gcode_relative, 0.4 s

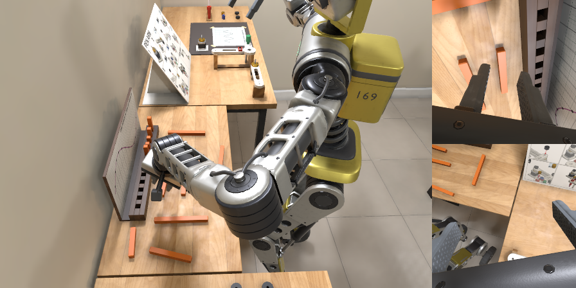R 335 -279 377, 41 41 -82, 71 -70 0, 110. L 403 298 93, 29 -22 -93, 95 -5 31, 34. Base. Camera 101 781 769, 21 -69 -69, -96 -29 0

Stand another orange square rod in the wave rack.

T2 G91 G1 X-3.9 Y55.2 Z-4.1 A-11.2 B5.5 C8.3 S34.0
